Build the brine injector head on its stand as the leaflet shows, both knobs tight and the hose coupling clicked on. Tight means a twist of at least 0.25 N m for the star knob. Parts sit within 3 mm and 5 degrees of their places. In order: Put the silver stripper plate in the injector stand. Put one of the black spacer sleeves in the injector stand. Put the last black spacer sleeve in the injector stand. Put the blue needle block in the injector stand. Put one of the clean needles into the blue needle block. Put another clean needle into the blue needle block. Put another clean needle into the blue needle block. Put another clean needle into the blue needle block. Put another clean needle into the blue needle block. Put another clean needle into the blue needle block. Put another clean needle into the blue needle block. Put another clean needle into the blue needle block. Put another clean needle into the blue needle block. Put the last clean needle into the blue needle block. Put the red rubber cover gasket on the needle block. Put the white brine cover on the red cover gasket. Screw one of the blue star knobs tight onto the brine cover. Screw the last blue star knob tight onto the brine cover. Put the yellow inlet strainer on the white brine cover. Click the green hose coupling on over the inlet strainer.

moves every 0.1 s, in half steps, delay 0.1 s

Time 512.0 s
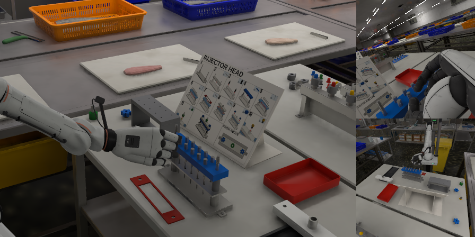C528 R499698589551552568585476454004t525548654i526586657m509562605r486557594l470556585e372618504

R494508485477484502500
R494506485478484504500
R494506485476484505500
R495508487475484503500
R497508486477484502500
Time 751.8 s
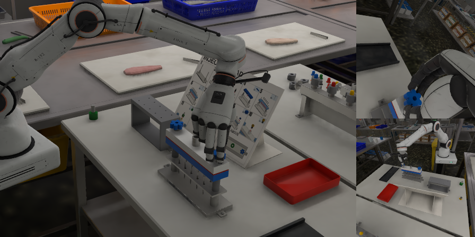C528 R536692565500600501462501407032t522539677i534591677m509592677r486561579l469560572e441603593

R494502500501536502500
R492502501501538502500
R493502503500538500500
R494502502500538500500
R494502502501532502500
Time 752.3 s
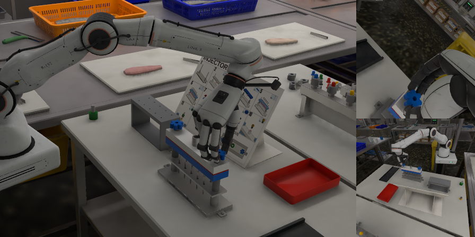C528 R536692565500600500433500426032t521539677i534591677m509592678r486561579l469560572e450614591

R494502502503524501500
R493502503502514499500
hold
Rt501516496i499493498
hold
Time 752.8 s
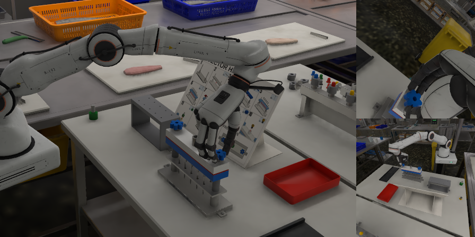C528 R536692565501600501423501437032t520538677i534591677m509592678r486561579l469560572e454622590

hold
Rt500508498i499497499m500497499
Rt499500500i499500500m500500501
Rt499499500i500501500m500501500
Rt499499500i500502500m500502500
Rt499499500i500502500m500503500
Rt499498500i500503500m500503500
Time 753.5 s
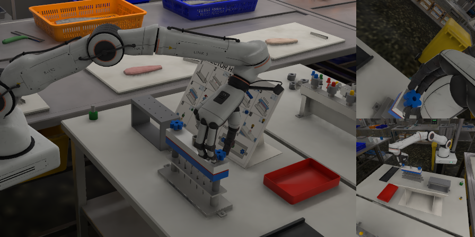C528 R536692565500600501423501437036t521536677i534592677m509593678r486561579l469560572e454622590

Rt500492500i500510500m500509500r500500504l501498505
Rt500488499i500511500m500511499r500498505l500498505
Rt500492500m500509500r500497510l501497508
Rt500498500i500504501l500499505
Rr500500505l500500504
